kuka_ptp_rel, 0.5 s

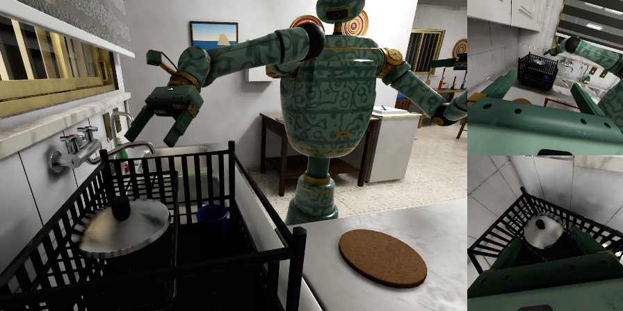R joints 100 5 102 88 117 60 -86, 486 -687 329, 60 -52 -61, -68 -73 -5, 102. L joints 38 31 -12 114 -96 79 -56, 432 99 462, 14 -99 -7, -99 -14 1, 110. Torso joints 498. Camera 944 -621 442, -92 20 -33, 21 98 -1

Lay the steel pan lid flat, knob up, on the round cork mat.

R: PTP_REL {A1 -4.50, A2 3.58, A3 0.32, A4 -13.91, A5 -1.91, A6 -7.90, A7 10.25}
R: GRIP(100.0)
L: PTP_REL {A1 -0.06, A2 0.03, A3 0.04, A4 0.05, A5 0.02, A6 -0.01, A7 -0.01}
